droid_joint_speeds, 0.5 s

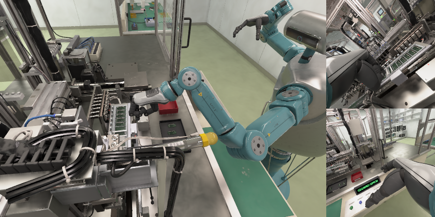R joints 112 40 -39 127 -91 89 -70, 409 -54 318, -1 77 -64, 100 -2 -3, 96, tips 15 -12 123, 21 106 124, 4 106 125. L joints 75 75 -19 86 40 -88 32, 531 660 203, 20 23 -95, -67 -68 -31, 0, tips 21 -44 80, 18 -48 125, 6 -44 74. Torso joints 180. Camera 222 953 618, 43 -61 -66, -81 -59 1

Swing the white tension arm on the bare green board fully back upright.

[0.00, 0.00, 0.00, 0.00, 0.00, 0.00, 0.00, 0.00, 0.000, 0.000, 0.000, 0.000, 0.000, 0.000, 0.000, 0.000, 0.000, 0.18, -0.21, -0.10, -0.39, -0.11, 0.02, -0.22, 1.00, 0.000, 0.000, 0.000, 0.000, 0.000, 0.000, 0.000, 0.000, 0.000, 0.000]
